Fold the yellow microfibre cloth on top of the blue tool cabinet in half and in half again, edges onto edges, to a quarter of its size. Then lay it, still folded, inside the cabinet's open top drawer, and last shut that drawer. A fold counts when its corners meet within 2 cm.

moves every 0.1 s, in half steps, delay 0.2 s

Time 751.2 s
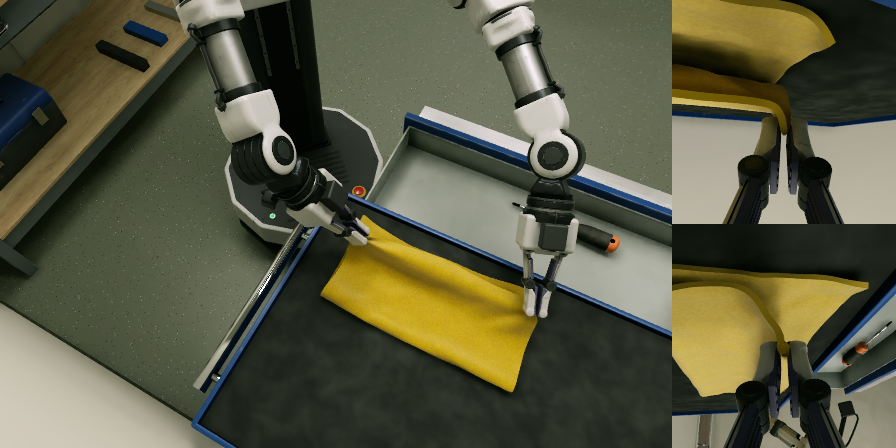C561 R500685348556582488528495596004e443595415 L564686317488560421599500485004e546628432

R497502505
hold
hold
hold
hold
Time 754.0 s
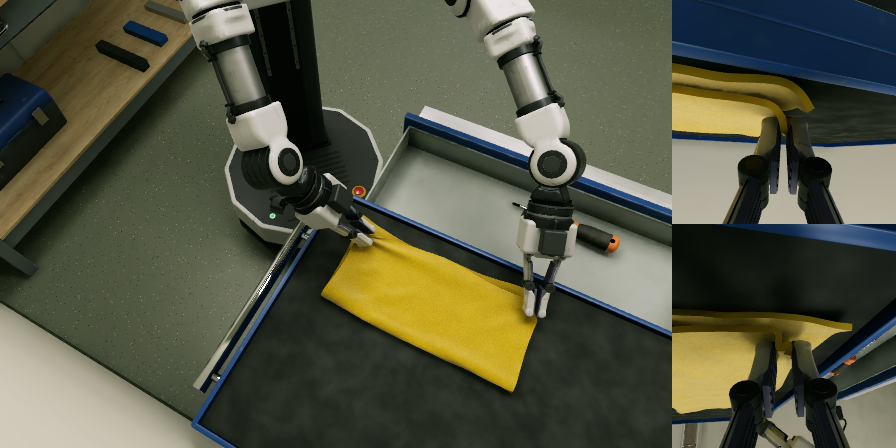C561 R502693352558581490524495597014e445599414 L566693319489564424599500486009e547632432

R502498517500500500516 L509496505500500500516
R501498519 L511494504
R501492519501500498509 L511492504500500500508
R501480514 L508482507
R500468512 L505468507
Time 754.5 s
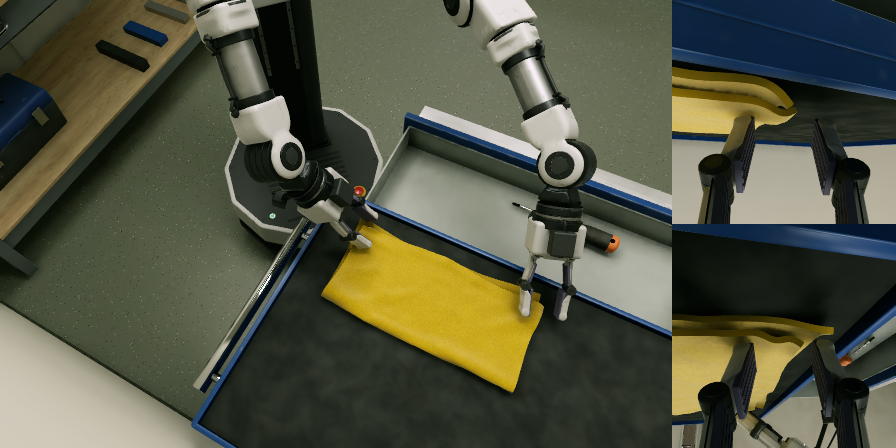C561 R502693355558581490524495597043e446597416 L569693318489565425599500486043e549637432

R498456508 L499452509
R497452505 L497450510
R497466505 L495460509
R498484503
hold
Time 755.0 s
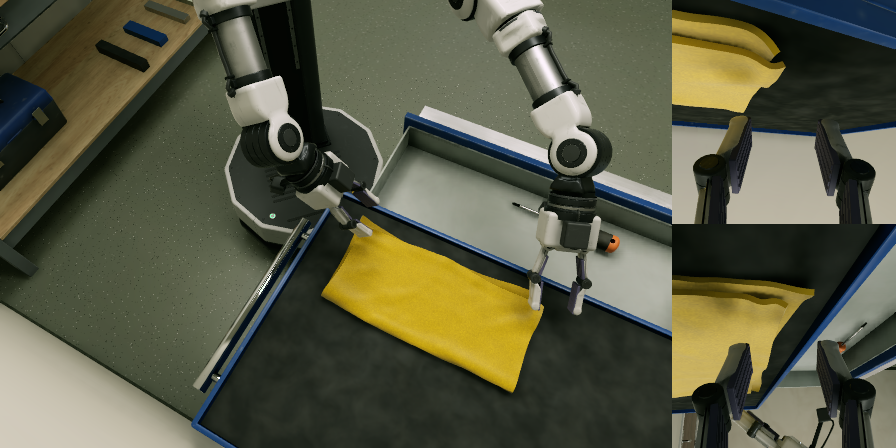C561 R503684357558581490524494597045e447592420 L571684318489564424599500486045e550634432

hold
hold
hold
L494494510
L493494512
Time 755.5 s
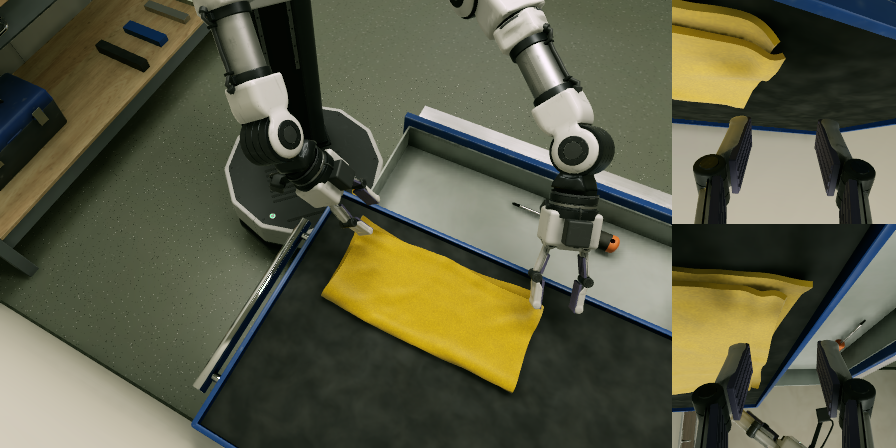C561 R503684357558581491524494597045e446591420 L571684318489565425599500486045e550633433

hold
hold
hold
R479490500499502502503 L490492517505504499503
R460480498499506502509 L483484530511508497507
R437468496499508502500 L474474541516512496500
